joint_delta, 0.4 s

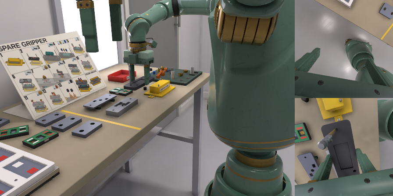R joints 101 41 -103 117 -123 93 -26, 430 -157 85, 0 1 -100, -96 28 0, 56. L joints 16 131 11 125 162 -95 62, 338 334 323, 0 0 -100, 0 -100 0, 110. Torso joints 286. Base. Camera 118 826 400, 26 -90 -35, -96 -26 -4

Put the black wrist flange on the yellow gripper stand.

R554649476499529515331491 B500500500
